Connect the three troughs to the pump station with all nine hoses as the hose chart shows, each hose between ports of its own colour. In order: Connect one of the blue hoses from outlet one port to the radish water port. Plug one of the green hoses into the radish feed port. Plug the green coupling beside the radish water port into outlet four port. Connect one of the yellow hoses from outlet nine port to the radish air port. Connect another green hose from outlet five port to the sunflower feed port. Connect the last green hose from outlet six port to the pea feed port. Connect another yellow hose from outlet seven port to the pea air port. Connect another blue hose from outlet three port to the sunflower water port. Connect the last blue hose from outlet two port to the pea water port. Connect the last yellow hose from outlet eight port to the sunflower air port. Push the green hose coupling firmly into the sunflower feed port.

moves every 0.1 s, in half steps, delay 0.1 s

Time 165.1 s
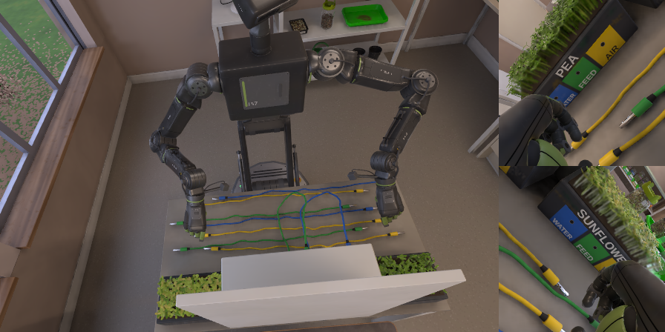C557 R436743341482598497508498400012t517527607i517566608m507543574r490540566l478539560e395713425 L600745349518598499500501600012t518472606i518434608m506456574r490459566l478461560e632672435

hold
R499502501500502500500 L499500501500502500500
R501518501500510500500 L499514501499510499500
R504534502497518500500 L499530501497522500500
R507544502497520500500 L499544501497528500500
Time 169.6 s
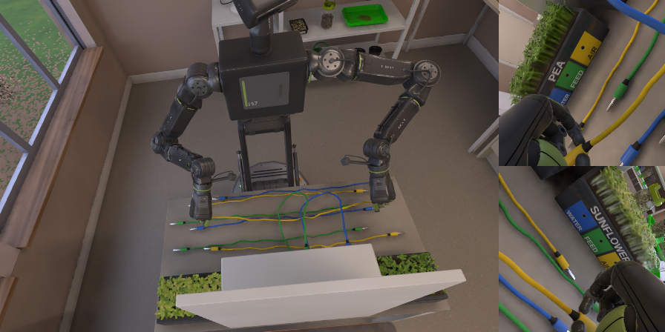C557 R439738354469595503511507401003t519533607i519557608m507545563r490542556l478542551e397714425 L597739362531595499516496599001t517465606i519443608m507455562r490458556l478458551e633667440

R502468584529482513500 L484466587519516488500
R507470574527480513500 L482466577517518489500
R513466551521474510500e491478467 L483460555513524490500
R519460526517468506500e490468452 L482450531510528493500
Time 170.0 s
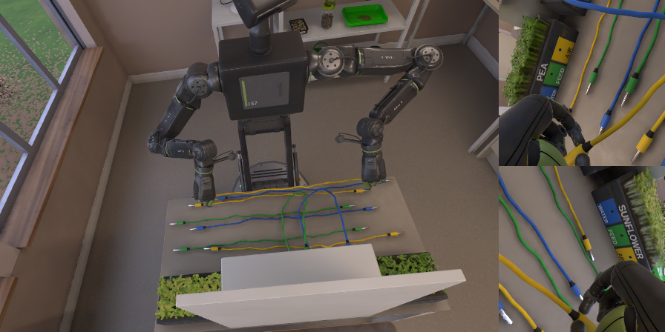C557 R440731371458590514525526407003t519533607i519557608m507545563r490542556l478542551e394711423 L594731380540592505528482594001t517465606i519443608m507455562r490458556l478458551e635659449

R523456503513466505500e489460442 L480442502504532496500
R523456486506464503500e487452440 L478436482500534497500
R522456477499464499500e480446453 L472436474497532500500
R519460476497464494500e473442468 L464440474496532501500
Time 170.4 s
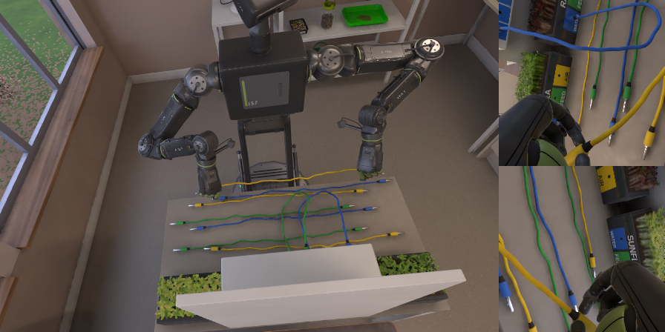C557 R444722370452587507547533418003t519533607i519557608m507545563r490542556l478542551e392703412 L590718379543590497549479585001t517465606i519443608m507455562r490458556l478458551e635655452

R513466476495464491500e468444486 L454444472494532503500
R509474475492464491500e469458505 L447450473493532504500
R506480472489466488500 L443456472493532504500
R502484468488466487500t500520487i504483489r500501500 L441460467493530504500
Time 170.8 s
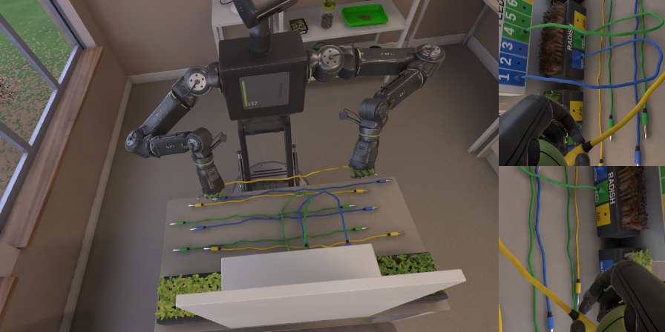C557 R448715364456589490569526432003t519533607i519557608m507545563r490542556l478542551e386692408 L580707372539590482568484571001t517465606i519443608m507455562r490458556l478458551e635657447

R500490465488466487500e475488535 L437464463493530504500
R498494460486468485500 L435468460491530505500
R495498457486468485500 L435472457493528507500e482516432
R497498456486468485500 L432472457493528507500e478512430
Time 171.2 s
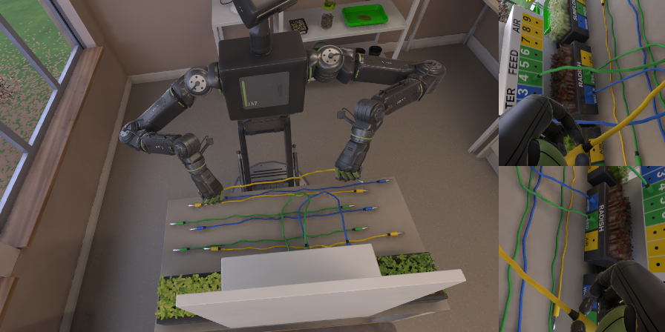C557 R448714355470591472586513450003t519533608i518557608m507545563r490543556l478542551e380688414 L566700362531590469583491555001t517465606i519443608m507455562r490458556l478458551e633662434

R503504456486468485500 L426474457491528505500e475516427
R510508455488468484500 L422476456493528507500t504484491i503516489
R520514457489468486500 L415478454494530506500
R529516455491468484500 L409480454496528504500
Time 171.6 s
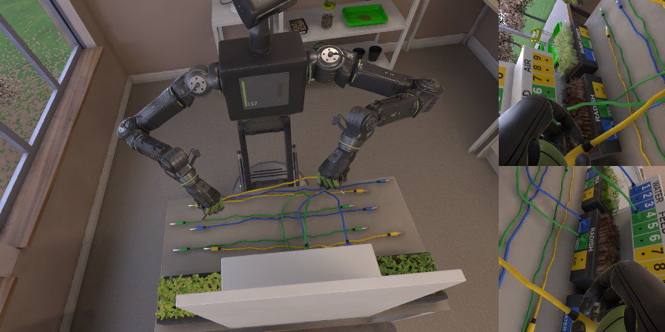C557 R450715344488590459596500471003t519533608i518557608m507545563r490543556l478542551e378687418 L549694352519590460593497536001t518465606i518443608m507455562r490458556l478458551e627666417

R542524460495470486500 L405486458498526504500
R556530463497474489500 L402490461501524504500
R570538466502476493500 L400496465503520503500
R579546470506478494500 L402500469503518503500
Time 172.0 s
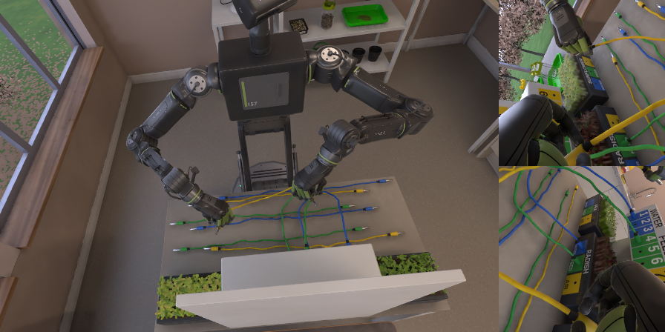C557 R461721335506590456599490492003t519533608i518557608m507545563r490543556l478542551e385694412 L527692342509590457598499518001t518465606i518443607m507455562r490458556l478458551e614669398

R584552472509482495500 L412500471504516502500
R586556471511484495500 L426500474504512502500e436494453
R583562471516488496500 L450498482504508502500
R580566474517492498500 L472496485504504502500
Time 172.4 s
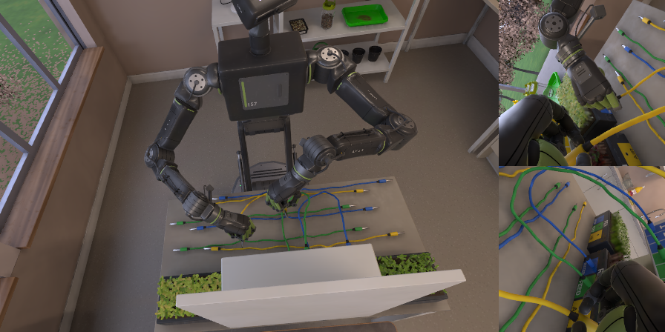C557 R480733328515592465599486505003t518533608i518557608m507545563r490543556l478542551e400703400 L509693335504592460600499507001t518465606i518443607m507455562r490458556l478458551e598669385

R576568478517496500500 L488500490504502502500
R567564481514498500500 L493502490503500503500
R551552484508500500500 L496504493503500503500
R534536490503500500500 L496502496503500500500
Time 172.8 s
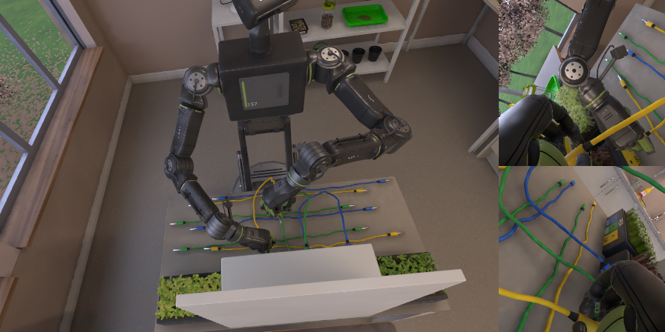C557 R495749323516596477599485507003t517533608i518557608m507545563r490543556l478542551e418708391 L506694332502593463600500506001t518465606i518443607m507455562r490458556l478458551e593668382

R517518498 L496500498
R504504502
hold
hold
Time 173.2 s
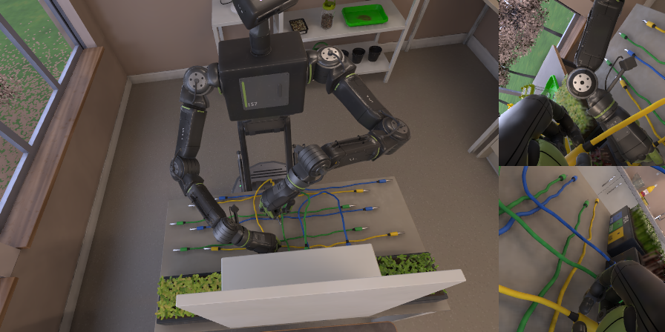C557 R499752322516596478599485507003t517533608i518557608m507545563r490543556l478542551e424709389 L505694332502593464600500506001t519465606i518443607m507455562r490458556l478458551e592669381

hold
hold
Rt501520486 L501498504
L501500504
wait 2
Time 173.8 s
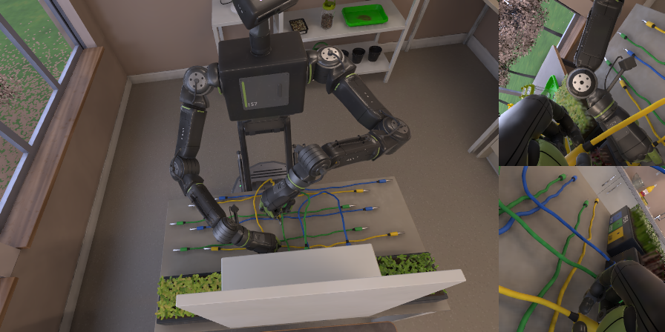C557 R499752322516596477599485507002t517533607i518557609m507545563r490543556l478542551e424709389 L505694332502593464600500506001t519465606i518443607m507455562r490458556l478458551e592669381

hold
hold
R499502496
R499506490
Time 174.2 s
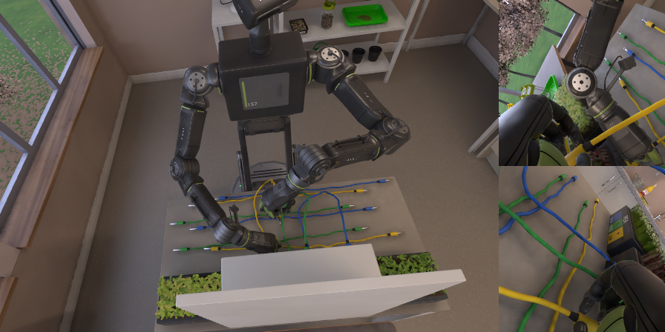C557 R499752322516596477599485507002t517534607i518557609m507545563r490543556l478542551e424709389 L505694332502593464600500506001t519465606i518443607m507455562r490458556l478458551e592669381

R502504487
R503498486
R502494487 Lt501484491
R500494489
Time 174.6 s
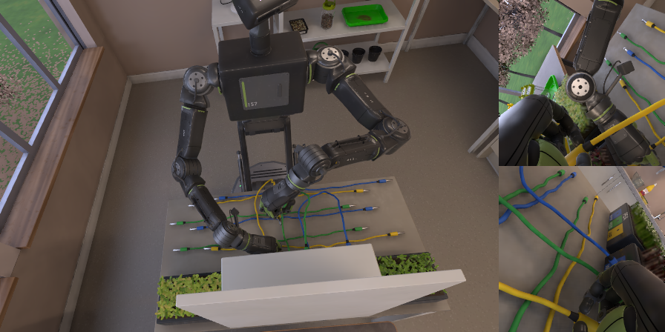C557 R499754319516596478599485507002t517534607i518557609m507545563r490543556l478542551e426708388 L505694332502593464600500506001t519465606i518443607m507455562r490458556l478458551e592669381

R502496490
R500496492497500500500
R500490497486502500500
R501486501472504499500
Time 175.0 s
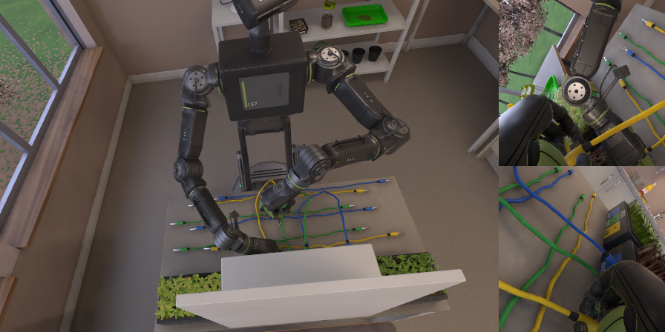C557 R499753316516596477599485507002t517534607i518557609m507545563r490543556l478542551e428707386 L505694332502593464600500506001t518465606i518443607m507455562r490458556l478458551e592669381

R501484504468506498500
R501482501466506496500
R501488499465504498500
R502494496468504498500 L501498501
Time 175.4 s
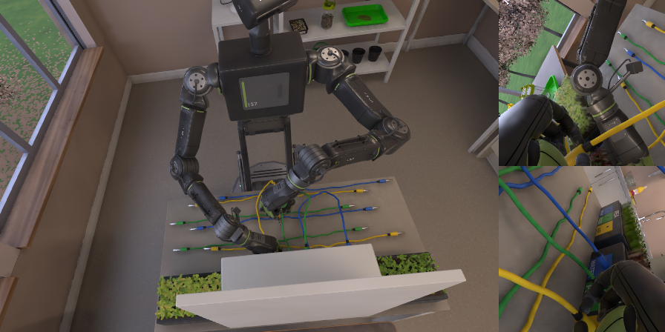C557 R499750316516588456599485506002t517534607i518558609m507545563r490543556l478542551e422711392 L505694332502593464600500506001t518465606i518443607m507455562r490458556l478458551e592669381

R502496493480504499500
R500496489
R500496486
R500496486
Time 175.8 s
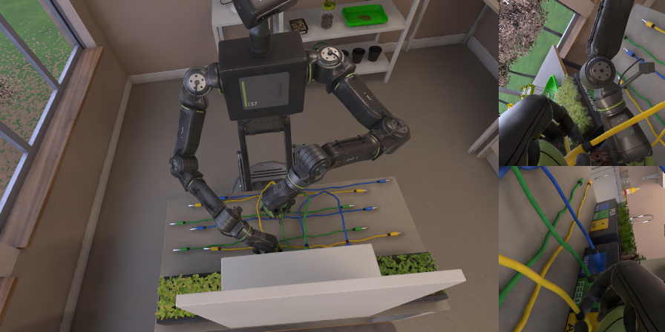C557 R499749314516580443599485506002t517534607i518558609m507545563r490543556l478542551e421713396 L505694332502593464600500506001t518465606i518443607m507455562r490458556l478458551e592669381

hold
R500494494499500499500
hold
hold
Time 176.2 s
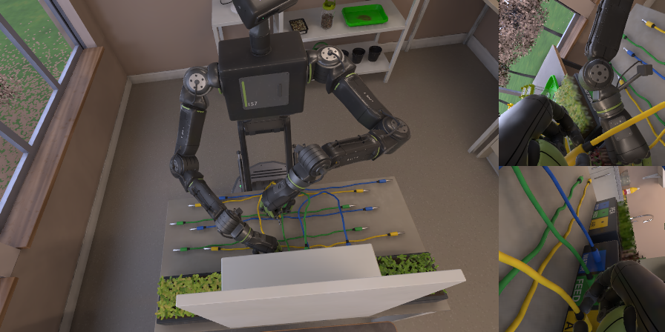C557 R499749313516580443599485506002t517534607i518558609m507545563r490543556l478542551e421713395 L505694332502593464600500506001t518465606i518443607m507455562r490458556l478458551e592669381

R500496500500500500500t502514491i503485491
R498496504499500501500t500505497i501494497
R498500516492502500500t500499500i500501500
R498504524483502500500t500497500i499503500
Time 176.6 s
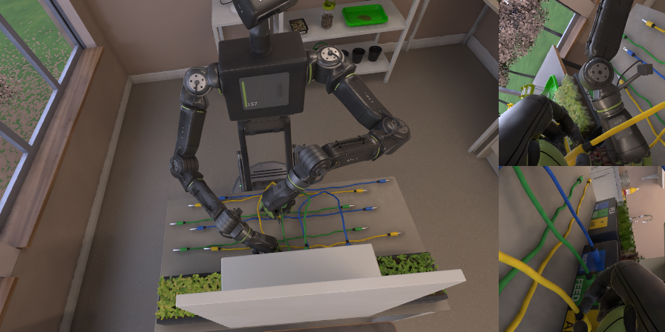C557 R499749313516579441599485507002t517534607i518558610m507545563r490543556l478542551e421713395 L505694331502593464600500506001t518465606i518443607m507455562r490458556l478458551e592669381

R498504521487500498500t500494502i499506500
Rt500495500i499508499m500499505r500498503l500499503
R500498503500500500500i500505498m500499506r500499503
Rt501500499i500502499m500500506r500498507l501498506
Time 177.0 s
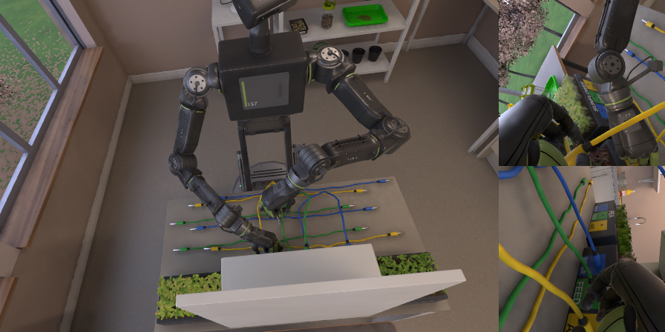C557 R499750315516575436599484507011t517528607i517565609m507544565r490542558l478541552e419716400 L505694332502593464600500506001t518465606i518443607m507455562r490458556l478458551e592669381

Rm499500506r500500504l500499503
Ri500499500m499499505r500500504
Rr500500502l500500502
R501498504m500500502r500500502
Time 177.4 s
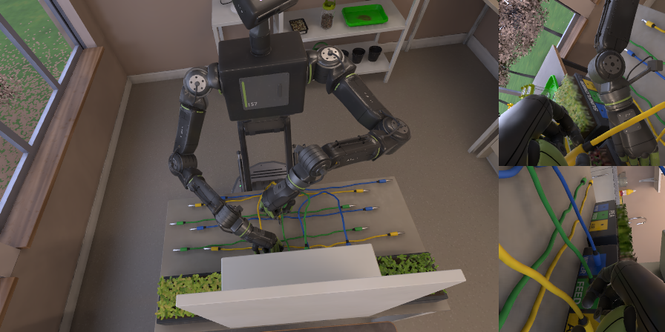C557 R499750315516575436599485507010t517529607i518565608m506543573r490541563l478540556e419715400 L505694332502593464600500506001t518465606i518443607m507455562r490458556l478458551e592669381

hold
R503498503r500499501l501500502
Rr500499501
hold
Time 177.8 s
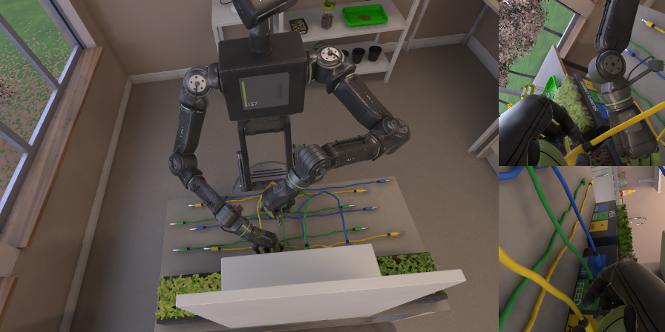C557 R499750316516575436599485507010t518529607i518565608m506543574r490541565l479539559e419716400 L505694332502593464600500506001t518465606i518443607m507455562r490458556l478458551e592669381

hold
Rt500505500i501495500
hold
Ri501495500
Ri500495500
Rt500501500i500495500
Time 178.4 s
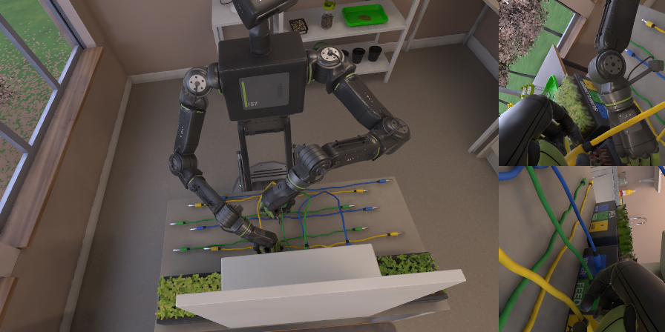C557 R499750316516575436599485507003t518533607i519560608m506543574r490540566l479539559e419716400 L505694332502593464600500506001t518465606i518443607m507455562r490458556l478458551e592669381

Rt500502500i500495500
Rt500503500i501494500
Rt500503499i501495499
Rt500503498i501495497
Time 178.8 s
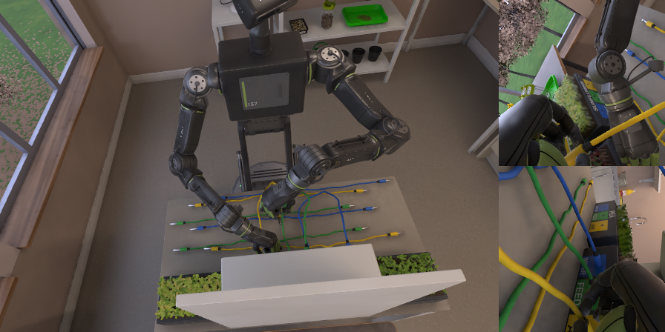C557 R499750316516575436599485507000t518535607i519555609m506543574r490540566l479539559e419716400 L505694332502593464600500506001t518465606i518443607m507455562r490458556l478458551e592669381

Rt502514492i503486491m500500498r500500498l500500498
Rt503522485i505479483m500500497r500500497
Rt504525482i506477480m500500497l501500497
Rm500500497r500500497
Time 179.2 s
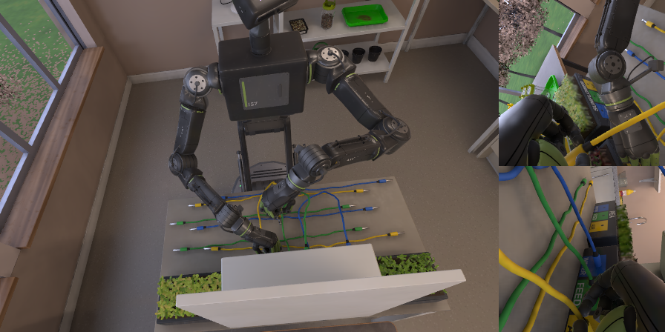C557 R499750316516575436599485507000t518535607i519554609m506544572r490540564l479539558e419716400 L505694332502593464600500506001t518465606i518443607m507455562r490458556l478458551e592669381

R500498500m500500497r500500497l501500498
R500498497t504525482i506476480m500500497r500500497l500500498
R499498493m500500497r500500497l500500498
R498496486
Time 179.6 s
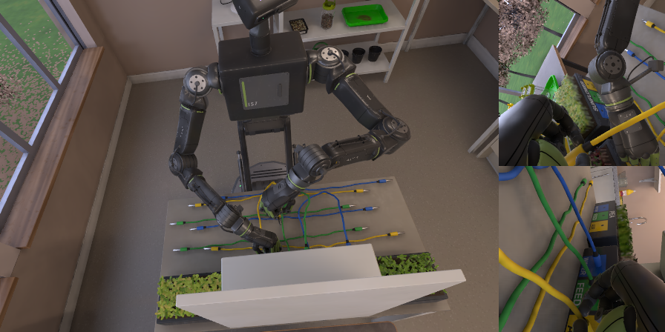C557 R499750316516575436599485507000t518536607i519554609m506544568r491540561l479539555e419716399 L505694332502593464600500506001t518465606i518443607m507455562r490458556l478458551e592669381

R498496477m500500497r500501497l500501498
R498496472
R498498469t503526481m500500497l500501498
R497494470t502524483m500501498r499501499
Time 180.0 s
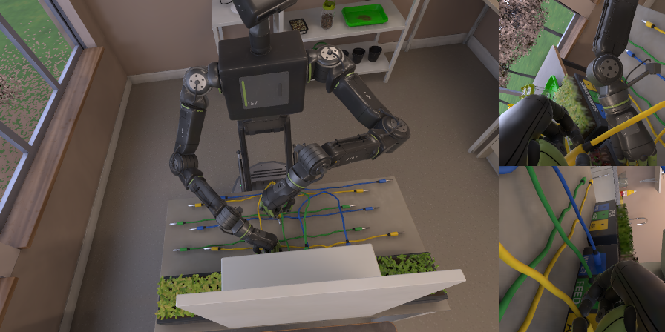C557 R500750314516576437599485507000t519537606i519553608m506544565r491541557l479540553e420715398 L505694332502593464600500506001t518465606i518443607m507455562r490458556l478458551e592669381

R496492476
R496490476t502523485i505477483r499501499l500501499
hold
hold
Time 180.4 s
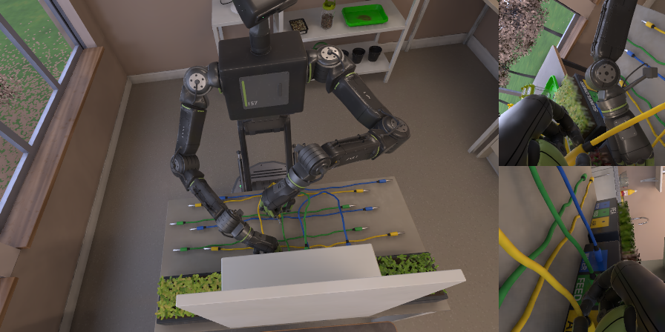C557 R500751312517576437599485508000t519537605i519553607m506545563r490542556l478541551e422714396 L505694332502593464600500506001t518465606i518443607m507455562r490458556l478458551e592669381

Lt501485492i504517488
hold
R498490486t501521487i504480486m500500501r500501501l500500501
R500492500t500510495i502492494m500499505r500499502
R500492514t499496501i499508500m500501507r500499505l501498504
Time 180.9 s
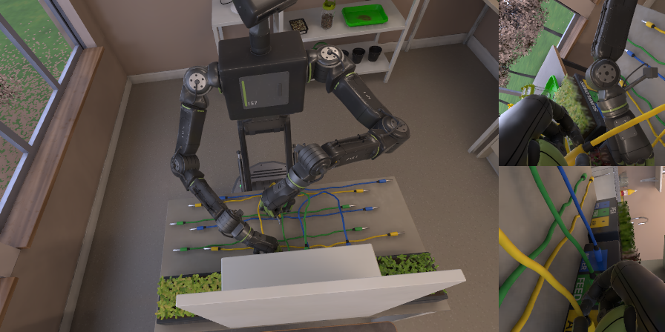C557 R500751312516576437599485507000t519537605i519553607m506545563r490542556l478542551e421714396 L505694332502593464600500506001t517465606i518443607m507455562r490458556l478458551e592669381

R499486523t498491503i498513501m500500506r500498509l501497507
R493478534t498489503i498513501
R485466542500502500500t499493501i499507501m500500502
R466456540504506504500t500498499m500499504l500500502
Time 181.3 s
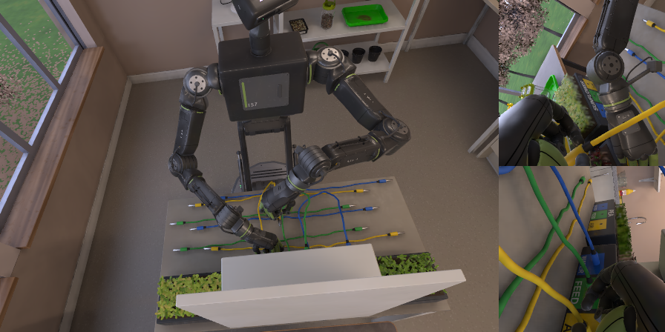C557 R499749315516575436599485507010t517529607i517565608m506544570r490540565l479539558e418715399 L505695331502593464600500506001t517465606i518443607m507455562r490458556l478458551e592669381

R444452531510512507500i500499500
R424450522517518509500
R412450518521522510500
R406454515522526509500
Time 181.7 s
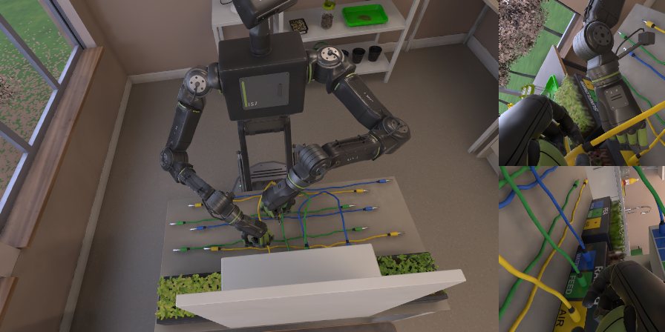C557 R487739323508580440599489498012t517527606i517566608m506543574r490540566l478539560e408713404 L505694332502593464600500506001t517465606i518443607m507455562r490458556l478458551e592669381

R405460513521530505500
R408468510520532503500
R415474509517534500500
R419478508517534498500
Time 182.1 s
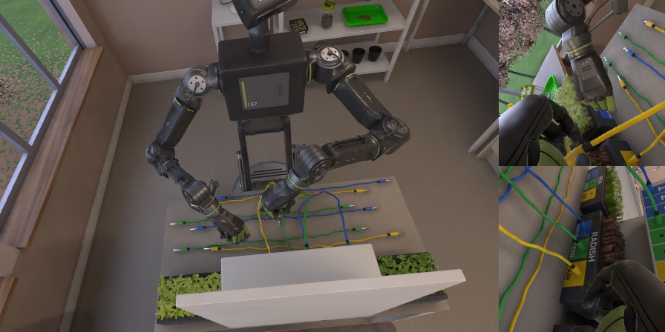C557 R466731326492588453597495475012t517527606i517566608m506543574r490540566l478539560e397706406 L505694332502593464600500506001t517465606i518443607m507455562r490458556l478458551e592669381

R423482507516534496500
R426486504513536496500
R429488504511536495500
R432490504512534492500e482490522
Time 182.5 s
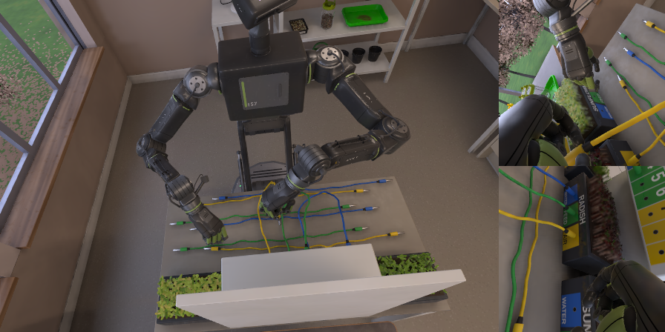C557 R449728327485593467587497451012t517527606i517566608m506543574r490540566l478539560e390701411 L505694332502593464600500506001t517465606i518443607m507455562r490458556l478458551e592669381

R432492504510536493500
R436494503509536495500 L490498501
R440496504509536495500 L469498499
R445500503509536495500 L444496496
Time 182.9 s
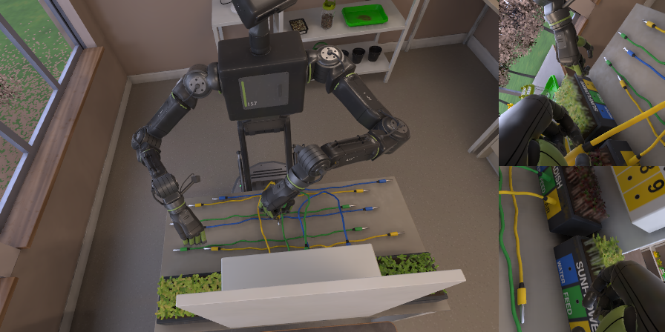C557 R434727328483596479570497429012t517527606i517566608m506543574r490540566l478539560e386699416 L504694332502593464600500506001t517465606i518443607m507455562r490458556l478458551e591669381

R449504502506536494500 L427496492
R458510502504536496500 L418500489
R466514502503538497500 L414504485
R476520501501538499500 L421514478501500501500
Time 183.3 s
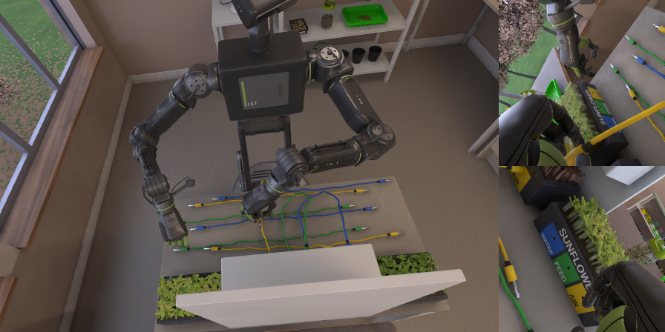C557 R422728328483598489548498413012t517527606i517566608m506543574r490540566l478539560e384698420 L489694329503593464600499506001t517465606i518443607m507455562r490458556l478458551e578668376

R484528501500536500500 L437530469506500500500
R491536503500532500500 L461546462508500500500
R493542501500528500500 L487560457508500503500
R497542500499520501500 L502560462508500503500
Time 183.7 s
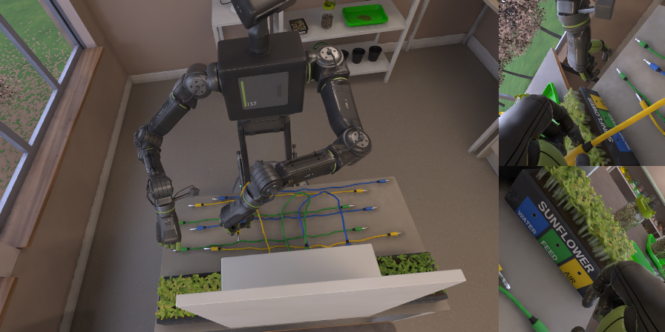C557 R418735328483598494523499403012t517527606i517566608m506543574r490540566l478539560e387702421 L475701323503595468600499506001t517465606i518443607m507455562r490458556l478458551e562669373

R501538501499512501500 L506550475
R500526503 L503530489
R500512503 L501512499
L501500501
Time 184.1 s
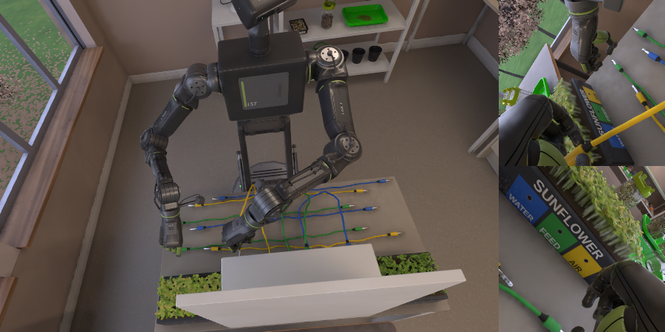C557 R417743328482598496513498401012t517527606i517566608m506543574r490540566l478539560e390707423 L475712316502596472600500506001t517465606i518443607m507455562r490458556l478458551e558674373

hold
hold
hold
hold
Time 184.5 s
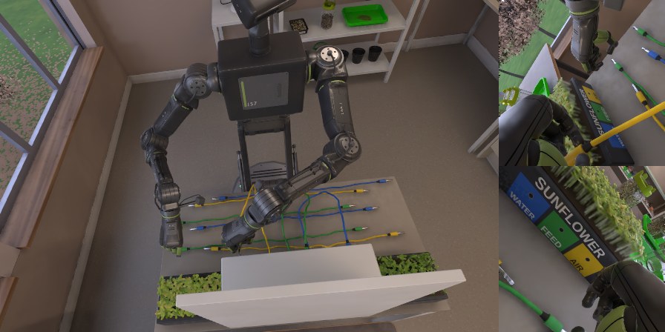C557 R417744328482598496513498401012t517527606i517566608m506543574r490540566l478539560e390707423 L475713316502596472600500506001t517465606i518443607m507455562r490458556l478458551e558674374

L503496503
R503496500
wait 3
L501496499
L497494494
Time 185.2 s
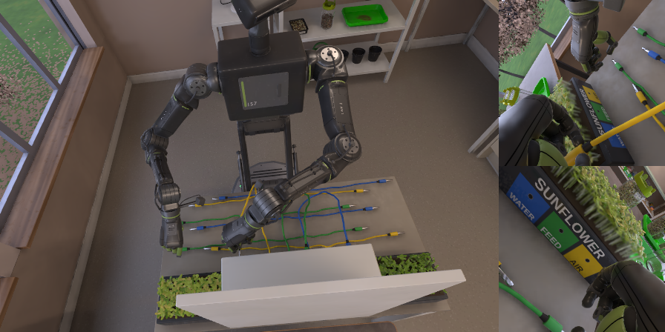C557 R417744328482598496513498401012t517527606i517566608m506543574r490540566l478539560e390707422 L475713316502596472600500506001t517465606i518443607m507455562r490458556l478458551e558674374

L499494490
L502494487
L503496489
L502496490
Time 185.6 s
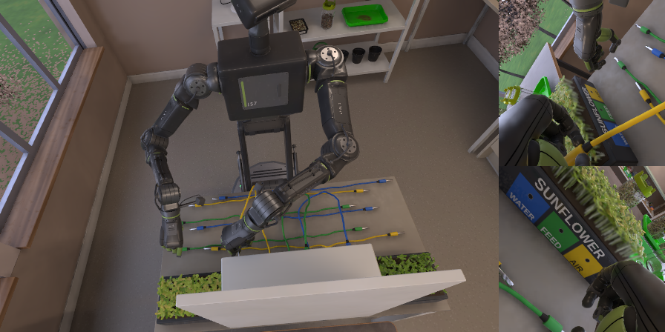C557 R417744328482598496513498401012t517527606i517566608m506543574r490540566l478539560e390707422 L475712314502596472600500506001t517465606i518443607m507455562r490458556l478458551e556673373

L503496492e492486497
L503494492497500500500e496482496
L504490496487500501500e513486496
L504486499477498499500e527490499
